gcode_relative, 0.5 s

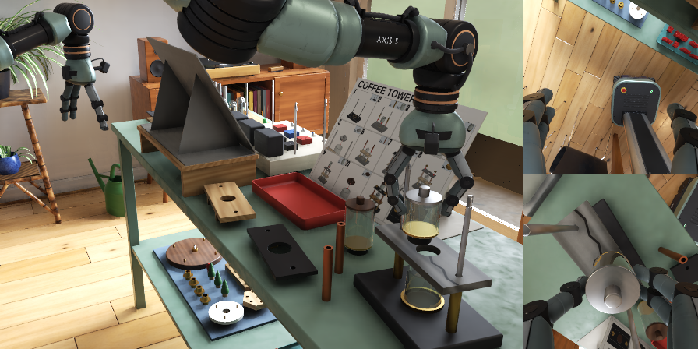R 415 -612 197, 0 0 -100, -42 91 0, 46, tips 0 -31 145, 12 32 147, -12 31 147. L 390 238 193, 0 0 -100, 0 -100 0, 126, tips 0 75 145, 12 -74 147, -12 -74 147. Base. Camera -308 -890 525, 72 59 -36, 63 -77 0

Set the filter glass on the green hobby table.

T1 G91 G1 X-53.4 Y44.6 Z-27.1 A0.0 B0.0 C0.0 S30.9
T2 G91 G1 X-0.4 Y-0.2 Z0.2
